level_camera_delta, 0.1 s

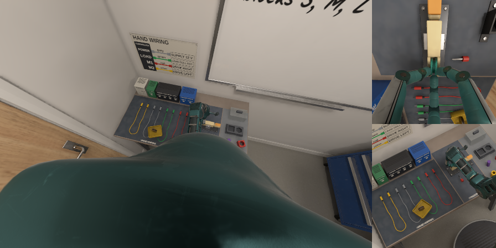R 105 798 403, 0 100 0, -68 0 -73, 10, tips 0 -16 152, 12 7 152, -8 5 149. Camera 883, 0 91 42, 100 0 0

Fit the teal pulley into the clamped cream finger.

R500501500500500500498i500499500m500500500
